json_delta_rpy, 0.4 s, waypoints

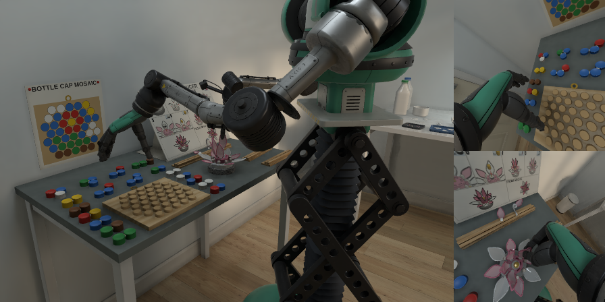R 291 -328 125, 18 13 -97, -19 -97 -17, 0, tips 15 37 124, 18 48 125, 6 45 62, -10 43 56, -22 42 51. L 549 14 166, 0 0 -100, -100 0 0, 96, tips 15 12 123, 21 -106 124, 4 -106 125, -13 -107 122, -28 -104 102. Base. Camera 279 882 476, 0 -95 -32, -100 0 1

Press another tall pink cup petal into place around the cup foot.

{"right": {"position": {"x": -0.2, "y": 0.2, "z": -4.8}, "rotation": {"roll": 0.1, "pitch": 0.2, "yaw": 0.0}, "thumb": {"thumb_x": 1.7, "thumb_y": 12.4, "thumb_z": -4.2}, "index": {"index_x": 1.0, "index_y": -7.0, "index_z": -3.0}, "middle": {"middle_x": 0.0, "middle_y": -0.9, "middle_z": 0.8}, "ring": {"ring_x": -0.2, "ring_y": 0.3, "ring_z": -0.4}, "little": {"little_x": 0.4, "little_y": -0.1, "little_z": 0.0}}, "left": {"position": {"x": -0.1, "y": 0.4, "z": -0.1}, "rotation": {"roll": 0.0, "pitch": -0.1, "yaw": 0.1}}, "base": {"forward": -0.2, "left": -0.1, "turn_left": 0.0}}
